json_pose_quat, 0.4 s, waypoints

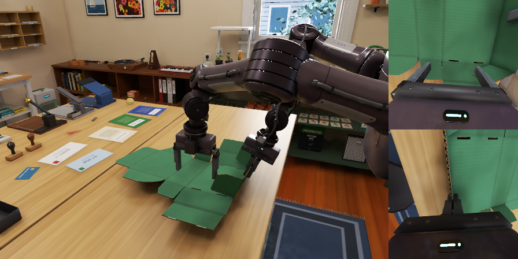R 447 -13 918, 33 16 -93, 94 -6 32, 3. L 582 112 969, 0 0 -100, -100 1 0, 110. Base. Camera 294 760 1416, 38 -84 -40, -91 -41 -1
{"right": {"position": [0.447, -0.013, 0.918], "rotation": [0.058, 0.705, 0.685, 0.177], "gripper": 0.003}, "left": {"position": [0.582, 0.112, 0.969], "rotation": [0.000, 0.705, -0.709, 0.000], "gripper": 0.110}, "base": [0.000, 0.000, 0.000]}

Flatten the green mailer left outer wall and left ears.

{"right": {"rotation": [0.057, 0.706, 0.684, 0.177], "gripper": 0.000}, "left": {"position": [0.570, 0.106, 0.970]}}
